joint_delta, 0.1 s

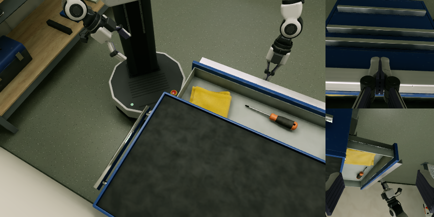R joints 156 -9 135 88 -40 -145, 439 -99 1082, 21 55 -81, -94 35 -1, 96. L joints 122 31 87 19 -25 -90, 627 407 915, 30 -29 -91, 70 72 0, 0. Torso joints 700. Camera 1087 -117 1766, -47 9 -88, 28 96 -5

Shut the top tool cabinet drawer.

R499501500499501499501 L484465477542490494501
